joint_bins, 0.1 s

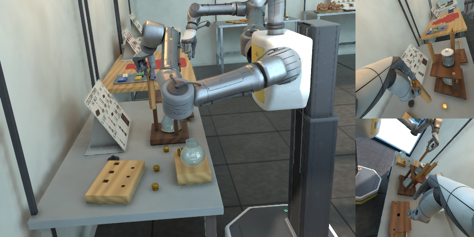R joints 86 127 -83 110 143 -75 -66, 363 -561 343, -1 0 -100, 45 89 0, 18, tips 15 27 134, 17 75 135, 7 47 80, -11 44 71. L joints 74 35 -42 117 73 -83 43, 570 -52 370, -10 -13 -99, -65 76 -3, 6, tips 16 -35 134, 18 -64 135, 7 -49 68, -11 -47 60. Torso joints 655. Base. Camera 456 1425 727, 1 -94 -35, -100 2 -7

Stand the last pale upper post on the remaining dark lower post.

128 128 128 128 128 128 128 44 128 128 128 128 128 128 128 128 128 128 128 128 135 120 129 121 140 128 114 0 128 128 128 128 128 128 128 128 128 128 128 128 128 128 128 128
